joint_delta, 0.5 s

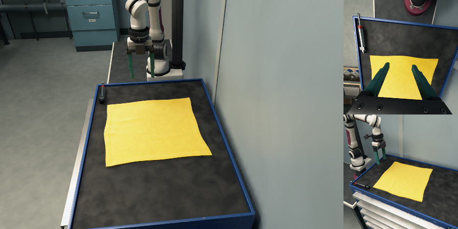R joints 13 6 89 -32 103 -45, 334 -77 1084, 0 0 -100, -1 100 0, 63. Camera 1242 -64 1585, -79 8 -61, 11 99 0

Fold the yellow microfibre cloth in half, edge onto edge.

R630592460528431387469
